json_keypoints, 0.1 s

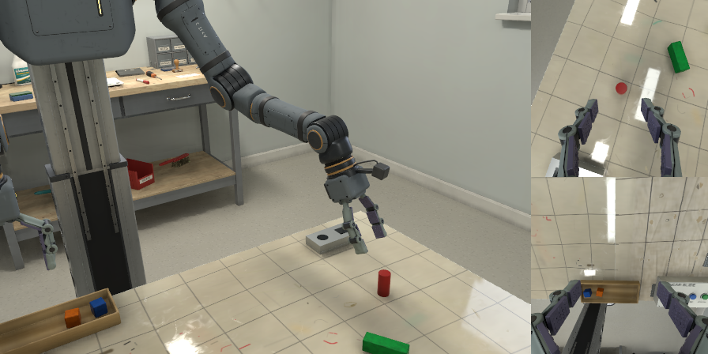R 532 -216 235, 0 0 -100, 0 -100 0, 106. L 583 418 116, 43 15 -89, 32 -95 0, 66. Camera 1194 -165 604, -80 46 -39, 51 86 -4
{"right": {"points": [532.1, -215.5, 354.9, 531.9, -152.9, 234.8, 531.9, -278.8, 235.1]}, "left": {"points": [531.2, 400.2, 222.6, 597.2, 377.3, 115.9, 569.6, 458.9, 116.1]}}

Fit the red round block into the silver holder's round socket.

{"right": {"points": [531.8, -215.7, 355.0, 531.7, -152.9, 234.9, 531.7, -278.9, 235.1]}, "left": {"points": [537.3, 396.1, 207.3, 608.7, 376.2, 103.5, 579.2, 457.1, 103.4]}}
